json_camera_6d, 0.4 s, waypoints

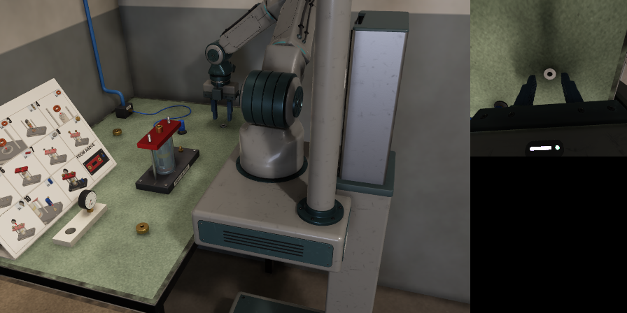R -43 -138 1493, 3 86 50, 95 13 -29, 42. Base. Camera 671, -5 -86 -50
{"arm": {"position": [-0.043, -0.138, 1.493], "rotation": [0.314, -0.488, 0.814, 0.949, 0.131, -0.288], "gripper": 0.042}, "base": [0.000, 0.000, 0.000]}

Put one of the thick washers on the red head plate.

{"arm": {"position": [-0.041, -0.115, 1.504], "rotation": [0.315, -0.488, 0.814, 0.949, 0.132, -0.288], "gripper": 0.042}, "base": [0.000, 0.000, 0.000]}
